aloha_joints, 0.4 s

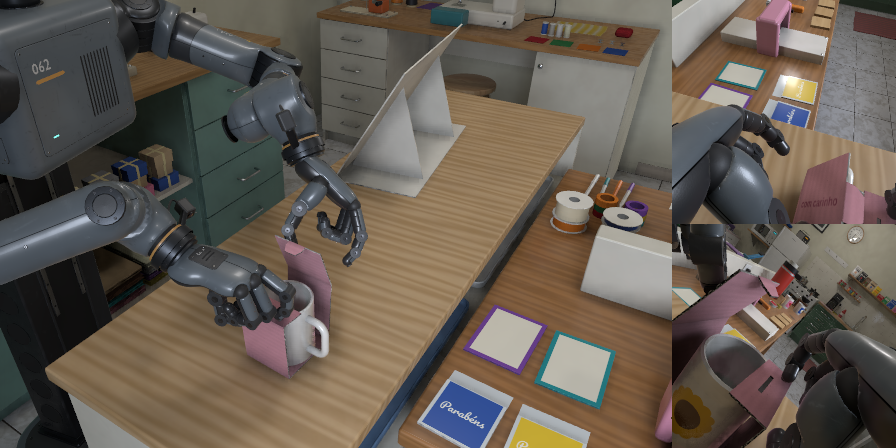R joints 11 61 -12 123 -153 61 -136, 561 -229 91, 34 -2 -94, 94 -2 34, 28, tips 17 16 108, 27 77 109, 6 44 75, -13 40 67. L joints 61 32 -60 103 44 -73 114, 599 -101 135, -5 -63 -77, -90 -31 31, 44, tips 17 -5 120, 27 -87 121, 6 -44 75, -13 -40 67. Torso joints 655. Camera 855 -725 616, -29 79 -54, 94 35 0
[1.060, 0.557, -1.040, 1.791, 0.767, -1.267, 1.989, 0.46, 0.017, -0.005, 0.120, 0.027, -0.087, 0.121, 0.006, -0.044, 0.075, -0.013, -0.040, 0.067, 0.184, 1.058, -0.206, 2.142, -2.666, 1.067, -2.366, 0.29, 0.017, 0.016, 0.108, 0.027, 0.077, 0.109, 0.006, 0.044, 0.075, -0.013, 0.040, 0.067, 0.655]

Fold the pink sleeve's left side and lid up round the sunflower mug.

[1.170, 0.380, -1.011, 1.572, 0.996, -1.494, 2.060, 0.45, 0.017, -0.006, 0.120, 0.027, -0.087, 0.121, 0.006, -0.044, 0.074, -0.013, -0.040, 0.067, 0.185, 1.057, -0.210, 2.136, -2.662, 1.064, -2.370, 0.29, 0.017, 0.016, 0.108, 0.027, 0.077, 0.110, 0.006, 0.044, 0.076, -0.013, 0.041, 0.067, 0.655]
